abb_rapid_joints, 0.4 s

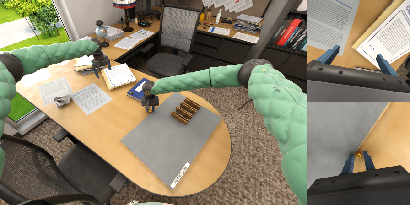R joints 79 18 -112 88 -102 64 -111, 745 48 21, 0 0 -100, -10 99 0, 28. L joints 82 37 -101 58 92 -73 -100, 992 407 152, 0 0 -100, 85 -52 0, 110. Torso joints 762. Base. Head 2 48. Camera 147 6 783, 66 2 -75, 3 -100 0
T_ROB_R: MoveAbsJ [78.6,18.0,-112.0,88.2,-101.8,64.4,-110.9], vmax, fine, tool0;
T_ROB_R: g_MoveTo 28.2;
T_ROB_L: MoveAbsJ [82.4,37.4,-100.5,58.3,92.4,-73.3,-100.3], vmax, fine, tool0;
T_ROB_L: g_MoveTo 110.0;
Set_torso [761.5];
Set_base [0.0,0.0,0.0];
Set_head [1.8,47.9];

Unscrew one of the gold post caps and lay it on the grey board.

T_ROB_R: MoveAbsJ [78.6,18.0,-112.0,88.2,-101.7,64.5,-110.9], vmax, fine, tool0;
T_ROB_R: g_MoveTo 7.2;
Set_base [0.1,0.0,0.0];
Set_head [1.8,47.8];
